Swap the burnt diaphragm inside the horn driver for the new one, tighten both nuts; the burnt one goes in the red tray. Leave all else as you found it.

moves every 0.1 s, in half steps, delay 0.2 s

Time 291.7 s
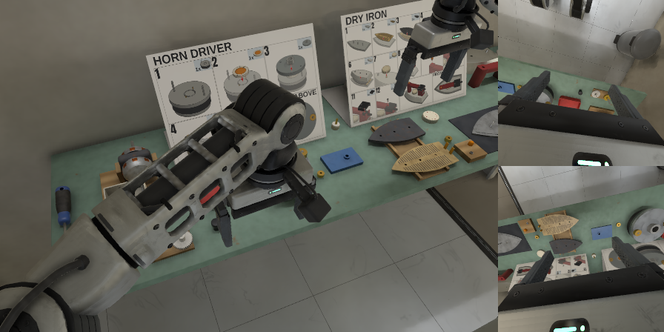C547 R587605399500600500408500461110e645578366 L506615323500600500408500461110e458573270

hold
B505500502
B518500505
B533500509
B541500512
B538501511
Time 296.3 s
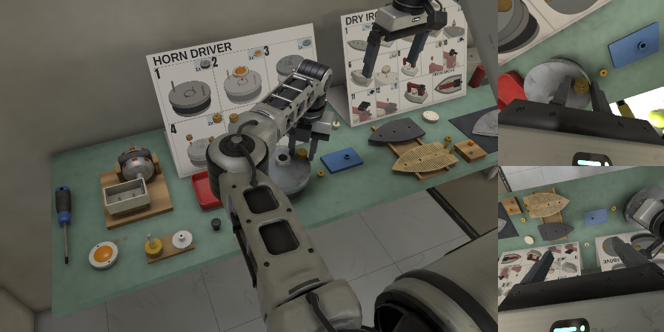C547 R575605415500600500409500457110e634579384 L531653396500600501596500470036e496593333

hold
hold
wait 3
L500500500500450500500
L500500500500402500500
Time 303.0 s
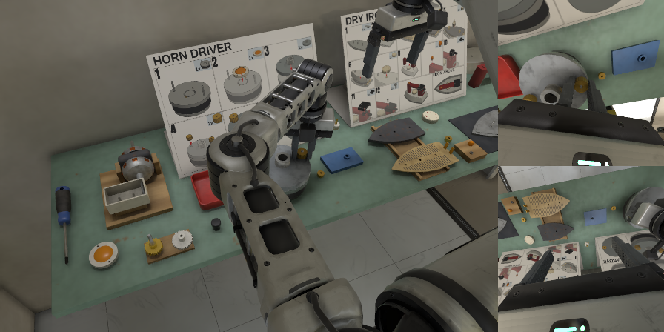C547 R575604414500600500410500457110e634578384 L531652396500600500600500501024e496593333

L498500501500378500500
L498500501500378500500e496498498
L498500501500378500500
L497500500500378500500
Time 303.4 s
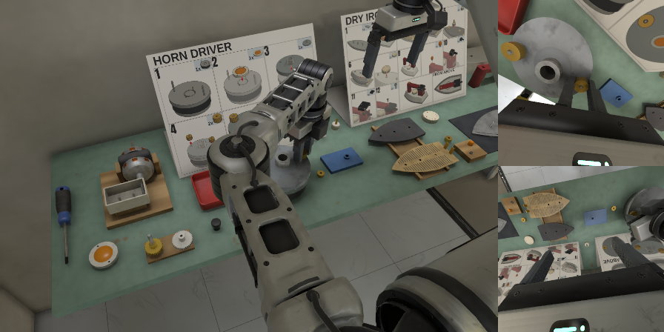C547 R575605415500600500409500457110e634578384 L532652396500600500562500578024e497593333

L497500500500378500500
L497500500500378500500
L497500500500380500500e501500502
L497500500500380500500
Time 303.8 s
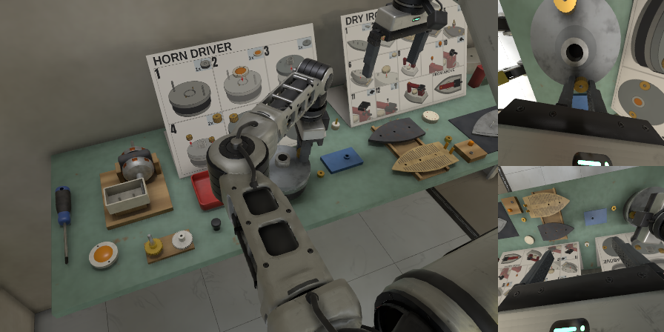C547 R575604415500600500409500457110e634579384 L532652396500600500477500597024e496594333

L498500497500378500500
L498500497500378500500e498502501
L498500497500380500500
L499500498499380498500
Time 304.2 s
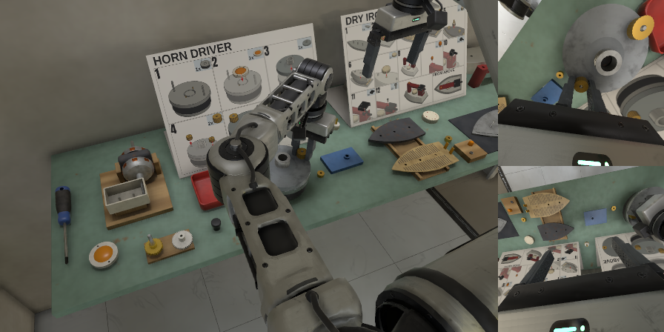C547 R575605415500600500410500457110e634578384 L532652397500600500410500543024e496594333

L500500497499378498500e501502502
L500500497499378498500
L500500497499380498500
L500500497499380498500e498500501
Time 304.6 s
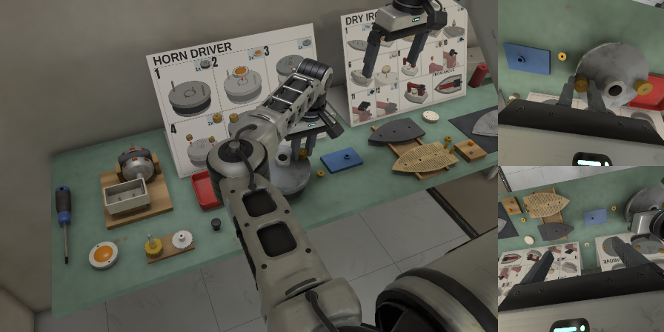C547 R575605415500600500410500457110e634578384 L531652397500600500405500468024e497595333

L500500497500380500500
L502500499500380500500
L502500499500380500500
L500500500500378500500
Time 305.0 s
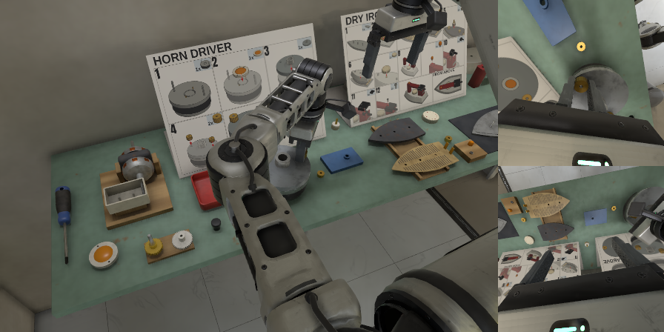C547 R575605415500600500409500457110e634579384 L531652396500600500476500403024e496595333

L500500500500386500500e499498498
L500500500500428500500
hold
hold
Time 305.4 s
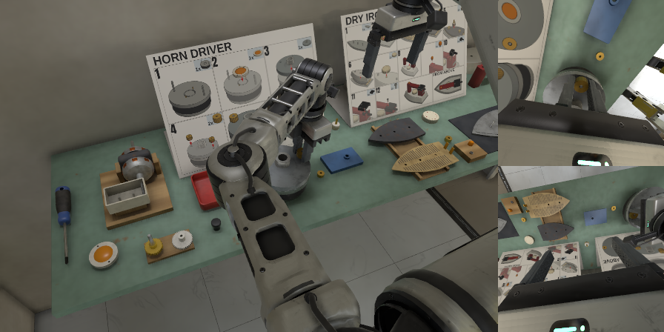C547 R575604415500600500410500457110e634579384 L531652396500600500559500419023e497596333

hold
L501500502500550500514
L501500502500598500513
L501500502500618500500
